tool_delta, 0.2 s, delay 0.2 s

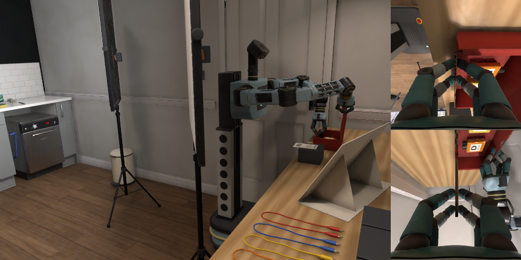R 836 339 1659, 36 67 65, -85 -5 52, 3, tips 19 -8 131, 19 11 131, -19 9 132, -19 -8 132. L 753 521 1803, -10 97 -24, 86 -4 -52, 0, tips 19 7 131, 19 -6 131, -19 -7 131, -19 6 131. Base. Camera 1392, -1 25 97, 100 4 0

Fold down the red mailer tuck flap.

R500500500500500500497t500528482i500463473m500460470r500537470 L500500500500500500501t500474483i500536471m500538471r500462469 B500500500
